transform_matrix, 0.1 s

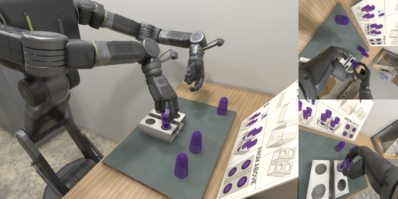R 542 48 964, 2 -1 -100, 87 -50 2, 32, tips 15 21 124, 24 68 125, 6 68 125, -10 43 56, -22 42 51. L 558 229 1023, 0 -100 0, -34 0 94, 56, tips 15 -11 124, 24 -82 125, 6 -82 125, -10 -40 66, -22 -39 59. Base. Camera 789 -456 1359, -46 73 -52, 85 52 -3
right matrix: 0.497 0.867 0.022 0.542 0.868 -0.497 -0.005 0.048 0.006 0.022 -1.000 0.964; gripper: 0.032; thumb: 0.015 0.021 0.124; index: 0.024 0.068 0.125; middle: 0.006 0.068 0.125; ring: -0.010 0.043 0.056; little: -0.022 0.042 0.051
left matrix: 0.940 -0.341 -0.002 0.558 -0.002 0.003 -1.000 0.229 0.341 0.940 0.002 1.023; gripper: 0.056; thumb: 0.015 -0.011 0.124; index: 0.024 -0.082 0.125; middle: 0.006 -0.082 0.125; ring: -0.010 -0.040 0.066; little: -0.022 -0.039 0.059
base: 0.000 0.000 0.000

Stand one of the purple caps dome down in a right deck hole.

right matrix: 0.498 0.867 0.024 0.542 0.867 -0.498 -0.005 0.048 0.008 0.023 -1.000 0.941; gripper: 0.017; thumb: 0.017 0.044 0.118; index: 0.022 0.057 0.122; middle: 0.006 0.057 0.121; ring: -0.010 0.042 0.056; little: -0.021 0.041 0.051
left ring: -0.010 -0.040 0.065
